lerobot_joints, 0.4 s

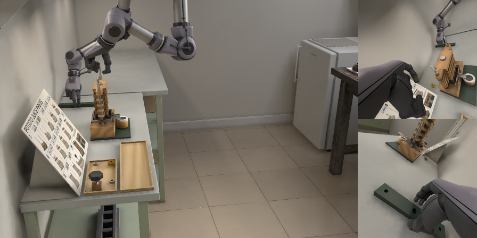R joints -1 20 65 63 -61 -92, 340 -339 26, 0 0 -100, 43 90 0, 44, tips 15 17 124, 23 76 125, 5 76 125, -11 40 66, -27 38 59. L joints -2 12 127 43 -97 -41, 395 217 322, 0 0 -100, -51 86 0, 17, tips 16 -24 109, 23 -69 110, 5 -43 75, -11 -40 66, -27 -38 60. Torso joints 710. Base. Camera 912 1734 757, -46 -80 -37, -86 51 -2
{"right_j1.pos": -0.7, "right_j2.pos": 20.2, "right_j3.pos": 65.3, "right_j4.pos": 63.2, "right_j5.pos": -61.5, "right_j6.pos": -92.2, "right_grip.pos": 46, "right_thumb_x.pos": 14.8, "right_thumb_y.pos": 17.0, "right_thumb_z.pos": 124.3, "right_index_x.pos": 23.1, "right_index_y.pos": 76.1, "right_index_z.pos": 125.4, "right_middle_x.pos": 5.0, "right_middle_y.pos": 76.1, "right_middle_z.pos": 125.0, "right_ring_x.pos": -11.3, "right_ring_y.pos": 40.1, "right_ring_z.pos": 66.4, "right_little_x.pos": -27.1, "right_little_y.pos": 37.7, "right_little_z.pos": 59.4, "left_j1.pos": -2.1, "left_j2.pos": 12.3, "left_j3.pos": 126.5, "left_j4.pos": 42.8, "left_j5.pos": -97.0, "left_j6.pos": -40.8, "left_grip.pos": 17, "left_thumb_x.pos": 15.6, "left_thumb_y.pos": -24.4, "left_thumb_z.pos": 108.5, "left_index_x.pos": 22.9, "left_index_y.pos": -68.7, "left_index_z.pos": 109.6, "left_middle_x.pos": 5.0, "left_middle_y.pos": -43.4, "left_middle_z.pos": 74.8, "left_ring_x.pos": -11.3, "left_ring_y.pos": -40.2, "left_ring_z.pos": 66.3, "left_little_x.pos": -27.0, "left_little_y.pos": -37.6, "left_little_z.pos": 59.7, "t1.pos": 709.6, "forward.pos": 0.0, "left.pos": 0.0, "turn_left.pos": 0.0}

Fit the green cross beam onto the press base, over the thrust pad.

{"right_j1.pos": 0.8, "right_j2.pos": 19.6, "right_j3.pos": 61.8, "right_j4.pos": 63.4, "right_j5.pos": -60.5, "right_j6.pos": -94.4, "right_grip.pos": 22, "right_thumb_x.pos": 14.9, "right_thumb_y.pos": 30.3, "right_thumb_z.pos": 124.3, "right_index_x.pos": 21.9, "right_index_y.pos": 63.9, "right_index_z.pos": 125.4, "right_middle_x.pos": 5.0, "right_middle_y.pos": 64.4, "right_middle_z.pos": 125.0, "right_ring_x.pos": -11.3, "right_ring_y.pos": 40.8, "right_ring_z.pos": 66.0, "right_little_x.pos": -27.1, "right_little_y.pos": 38.0, "right_little_z.pos": 59.8, "left_j1.pos": -2.1, "left_j2.pos": 12.5, "left_j3.pos": 126.5, "left_j4.pos": 42.9, "left_j5.pos": -96.9, "left_j6.pos": -40.7, "left_grip.pos": 18, "left_thumb_x.pos": 15.5, "left_thumb_y.pos": -23.7, "left_thumb_z.pos": 108.3, "left_index_x.pos": 22.8, "left_index_y.pos": -69.1, "left_index_z.pos": 109.4, "left_middle_x.pos": 5.0, "left_middle_y.pos": -43.2, "left_middle_z.pos": 74.6, "left_ring_x.pos": -11.4, "left_ring_y.pos": -40.3, "left_ring_z.pos": 65.8, "left_little_x.pos": -27.0, "left_little_y.pos": -37.5, "left_little_z.pos": 59.8, "t1.pos": 709.6, "forward.pos": -0.1, "left.pos": -0.1, "turn_left.pos": 0.0}
